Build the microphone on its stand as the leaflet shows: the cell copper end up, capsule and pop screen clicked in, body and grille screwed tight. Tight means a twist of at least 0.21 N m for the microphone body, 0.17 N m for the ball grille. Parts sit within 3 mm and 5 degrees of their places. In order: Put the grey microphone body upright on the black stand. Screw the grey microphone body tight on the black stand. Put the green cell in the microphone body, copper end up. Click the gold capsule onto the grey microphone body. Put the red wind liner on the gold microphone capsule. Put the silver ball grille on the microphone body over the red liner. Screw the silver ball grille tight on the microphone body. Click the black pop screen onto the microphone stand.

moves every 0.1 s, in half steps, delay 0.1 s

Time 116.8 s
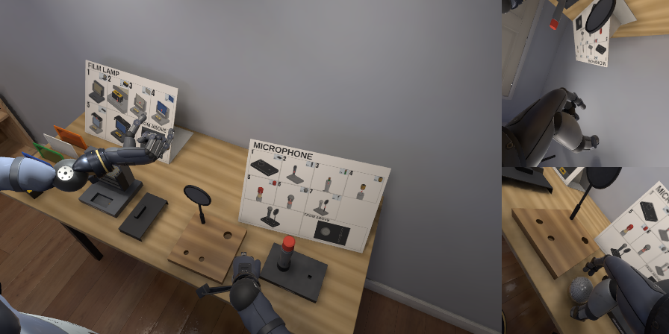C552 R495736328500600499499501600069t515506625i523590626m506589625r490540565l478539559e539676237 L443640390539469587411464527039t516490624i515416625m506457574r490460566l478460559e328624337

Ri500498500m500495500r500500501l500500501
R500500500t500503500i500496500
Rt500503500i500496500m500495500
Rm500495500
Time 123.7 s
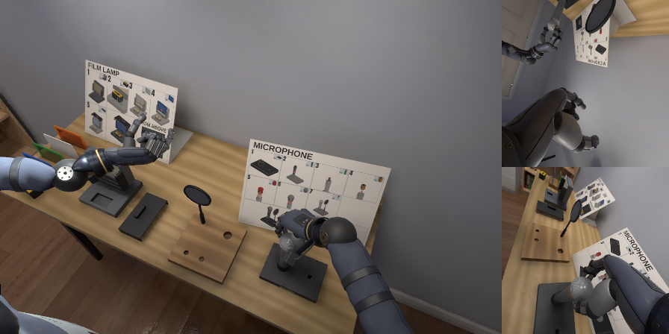C552 R527696340498600500460499592043t515514624i524573626m506573625r490543556l478542551e562650242 L443641390539469587411464527039t516490624i515416625m506457574r490460566l478460559e328624337

R502498496502598499500
R502498496500600500500
R501498497500600500500
R501498497499600498500t501526495
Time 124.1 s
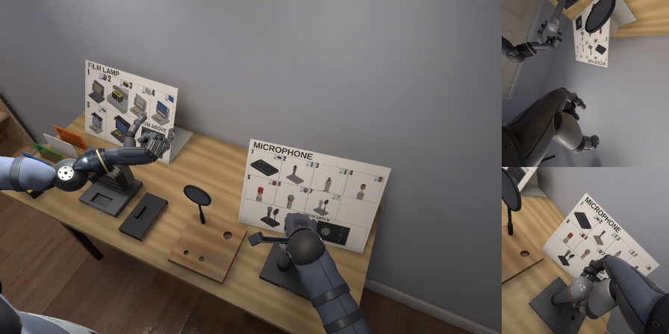C552 R528696340498600502531499595044t516514624i523573626m506573625r490543556l478542551e552663244 L443641390539469587411464527039t516490624i515416625m506457574r490460566l478460559e328624337

R499498498499600498500
R498498497501576497500
R498498497501536497500
hold
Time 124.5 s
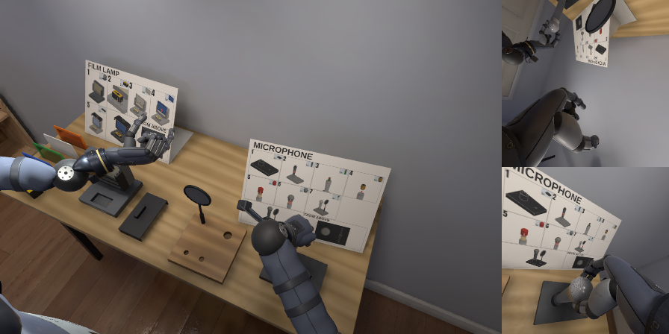C552 R528696340500600503578498562044t515514624i523573625m506573625r490543556l478542551e542671253 L443641390539469587411464527039t516490624i515416625m506457574r490460566l478460559e328624337

hold
Rt501526495i499486497m500485495
R498498497497498499500t500513499i499493499m500493498
R496498498497494499500t499500500i499500500m499500500
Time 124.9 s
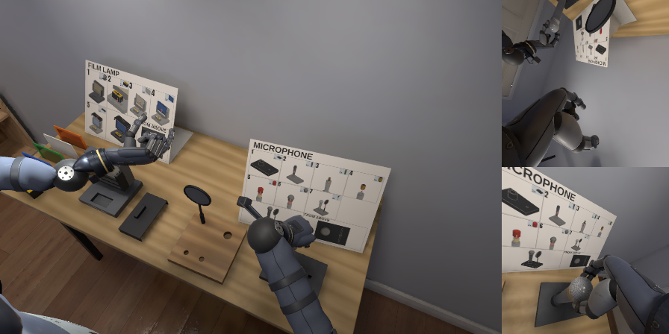C552 R528696340500600503581498559044t516514624i524573626m506573625r490543556l478542551e541672254 L443641390539469587411464527039t516490624i515416625m506457574r490460566l478460559e328624337

R497498499497484499500t500498500i499501500m500501500
R497498499496468501500t500497500i500502500m500502500
R499500498496438501500t500496500i500503500m501503500
R497500499497410499500t500493500i500509500m500510500r500499502l500499502e560450446
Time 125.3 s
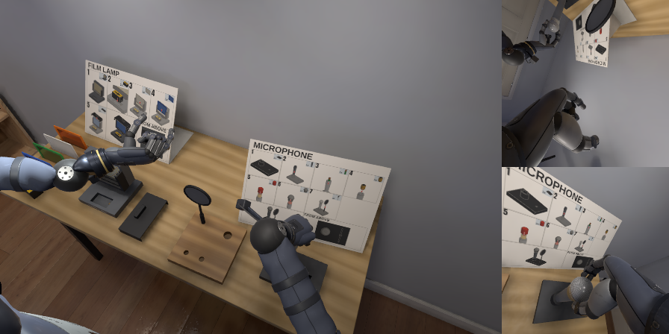C552 R528696340500600501573499569049t516512625i523576626m506575626r490543556l478542551e544670252 L443641390539469587411464527039t516490624i515416625m506457574r490460566l478460559e328624337

R499500498500396500500t500497499i501510499m500511499r500497504l500499503
R501500497501394502500t499500499i501506499m500507499r500497504l501497504
R502500499501398502500t499502500i500501500m500501500r500499505l501499505
R498498501501400502500i500499500r500500504e543434500
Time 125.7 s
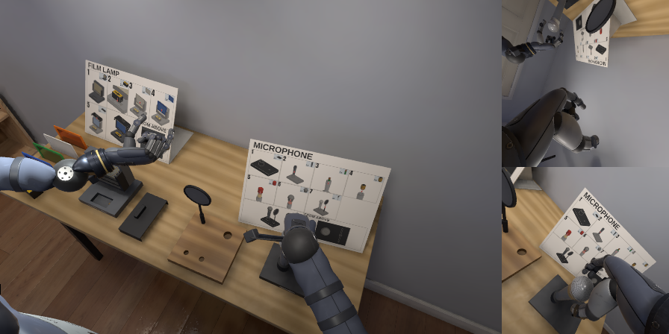C552 R527696340501600499508501600063t515507624i524585625m506586625r490540560l478540554e556658242 L443640389539469587411464527039t516490624i515416625m506457574r490460566l478460559e328623337

R498498501499404503500m500498500r500501503l500500503e538434521
R504498502498412501500t500501500r500500502
R503500501500410500500r500500502l500500502
R500500500499402503500
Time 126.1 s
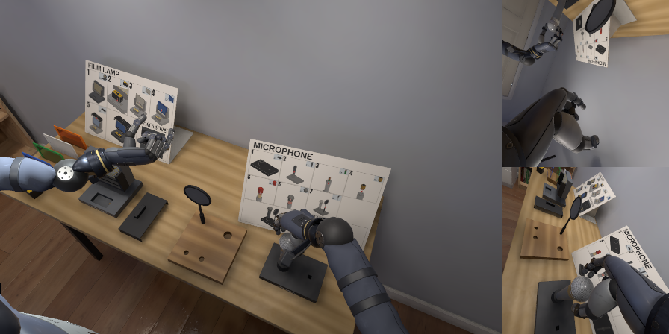C552 R527696340501600499435502576060t515509624i524584625m506584625r490540565l478539558e562647248 L443641390539469587411464527039t516490624i515416625m506457574r490460566l478460559e328624337

R500498500499396503500r500500501
R500498500500394500500
R500500500499394498500e470486593
R497500499497396499500
